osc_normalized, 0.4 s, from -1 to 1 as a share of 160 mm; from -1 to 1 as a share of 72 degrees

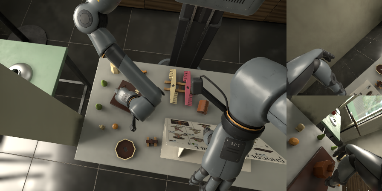R 416 -238 105, -36 8 -93, -23 -97 0, 73, tips 16 2 124, 28 91 125, 6 91 125, -13 40 66. L 612 37 497, 0 0 -100, -100 0 0, 96, tips 17 13 122, 29 -106 123, 6 -107 125, -18 -107 121. Base. Camera 647 -84 957, -29 -10 -95, -27 96 -2

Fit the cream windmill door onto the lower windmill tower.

[0.000, 0.000, 0.000, 0.000, 0.000, 0.000, -0.43, -0.001, -0.066, -0.006, 0.006, 0.071, -0.006, 0.000, -0.255, -0.176, 0.000, 0.000, 0.000, 0.000, 0.000, 0.000, 0.000, 0.000, 0.000, -1.00, 0.000, 0.000, 0.000, 0.000, 0.000, 0.000, 0.000, 0.000, 0.000, 0.000, 0.000, 0.000, 0.000, 0.000, 0.000]
